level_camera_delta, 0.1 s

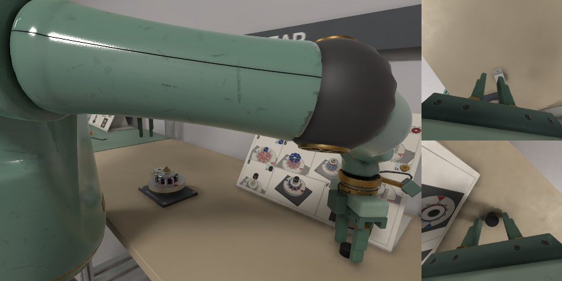R 273 318 418, 0 100 0, 1 0 -100, 46. L -239 196 885, 0 100 0, 99 0 17, 25. Base. Camera 338, 0 24 97, 100 0 0

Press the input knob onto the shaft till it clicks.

R500504500500500500500 L500500500 B500500500
